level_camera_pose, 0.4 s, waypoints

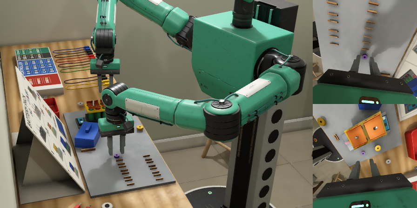R -173 808 1658, 0 100 0, -100 0 -6, 30. L -108 880 1336, 0 100 0, -95 0 -31, 28. Camera 1767, 1 46 89, 100 -3 0
R457702665500600500400500494030 L473720584500600500405500469028

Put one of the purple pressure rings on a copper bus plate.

R459717664500600500405500469030
